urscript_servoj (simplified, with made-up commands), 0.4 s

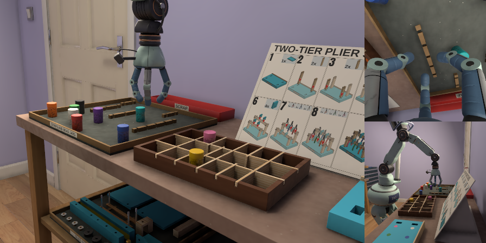R joints -16 22 101 -4 48 -41, 456 135 97, 0 -1 -100, 50 87 -1, 46, tips 0 -31 146, 27 16 146, -27 15 146. Torso joints 230. Base. Camera 84 -712 280, 48 84 -26, 87 -49 4
servoj([-0.2841, 0.3885, 1.7557, -0.0717, 0.8402, -0.7184])
rq_move(172)
set_thumb([0.000, -0.031, 0.146])
set_index([0.027, 0.016, 0.146])
set_middle([-0.027, 0.015, 0.146])
set_torso([0.230])
set_base([0.000, 0.000, 0.0000])

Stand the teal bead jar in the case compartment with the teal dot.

servoj([-0.4148, 0.4783, 1.6334, -0.0880, 0.8780, -0.5816])
